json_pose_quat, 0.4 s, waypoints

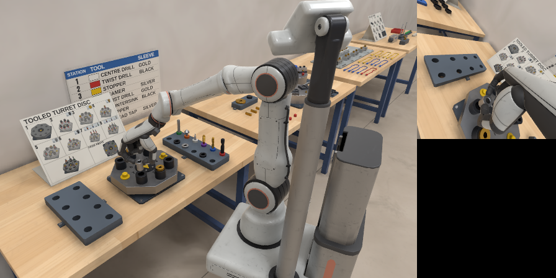R 568 -6 147, -2 -1 -100, 97 26 -2, 14, tips 24 43 154, 26 91 156, 9 64 89, -14 60 79, -31 59 72. Base. Camera -132 803 855, 39 -78 -50, -89 -45 1
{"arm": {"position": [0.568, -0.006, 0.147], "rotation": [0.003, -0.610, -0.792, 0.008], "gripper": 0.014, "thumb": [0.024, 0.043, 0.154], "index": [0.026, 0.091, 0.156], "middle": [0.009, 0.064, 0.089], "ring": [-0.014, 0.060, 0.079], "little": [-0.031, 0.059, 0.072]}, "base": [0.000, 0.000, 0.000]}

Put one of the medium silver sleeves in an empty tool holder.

{"arm": {"position": [0.568, -0.006, 0.143], "rotation": [-0.001, -0.610, -0.793, 0.002], "gripper": 0.000, "thumb": [0.027, 0.067, 0.142], "index": [0.029, 0.069, 0.144], "ring": [-0.014, 0.061, 0.079], "little": [-0.030, 0.059, 0.073]}}
